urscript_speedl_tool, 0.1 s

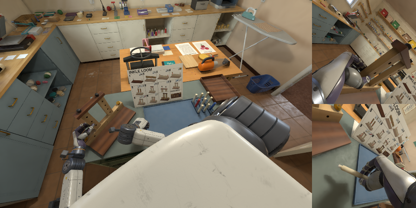R -93 658 253, 17 98 -5, 17 2 99, 10, tips 15 36 124, 21 61 125, 4 62 125, -12 54 121, -28 58 109. L -403 607 266, 49 7 87, 87 1 -49, 16, tips 17 -29 124, 20 -60 126, 4 -61 125, -13 -60 122, -27 -56 109. Base. Camera 1610, 0 82 57, 100 0 0

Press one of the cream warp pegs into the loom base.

speedl(in_tool([0.225, -0.157, 0.034, 0.42, 0.55, 0.43]), a=5) # right
rq_move(255) # right
set_thumb([0.000, 0.000, 0.000]) # right
set_index([0.000, 0.000, 0.000]) # right
set_middle([0.000, 0.000, 0.000]) # right
set_ring([0.000, 0.000, 0.000]) # right
set_little([0.000, 0.000, 0.000]) # right
speedl(in_tool([0.000, 0.000, 0.000, 0.00, 0.00, 0.00]), a=5) # left
rq_move(252) # left
set_thumb([0.000, 0.000, 0.000]) # left
set_index([0.000, 0.000, 0.000]) # left
set_middle([0.000, 0.000, 0.000]) # left
set_ring([0.000, 0.000, 0.000]) # left
set_little([0.000, 0.000, 0.000]) # left
set_base([0.000, 0.000, 0.00])
